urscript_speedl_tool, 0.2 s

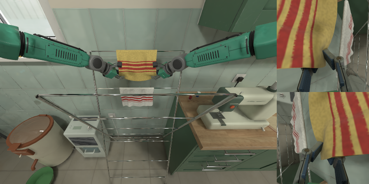R 100 340 581, -49 67 55, 33 -44 83, 4. L -107 340 581, 51 67 55, 33 44 -84, 3. Base. Head 0 39. Camera 1490, 0 63 77, 100 0 0

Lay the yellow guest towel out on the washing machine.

speedl(in_tool([0.000, 0.000, 0.000, 0.00, 0.00, 0.00]), a=5) # right
rq_move(255) # right
speedl(in_tool([0.000, 0.000, 0.000, 0.00, 0.00, 0.00]), a=5) # left
rq_move(255) # left
set_base([0.000, 0.000, 0.00])
set_head([0.00, 0.00])
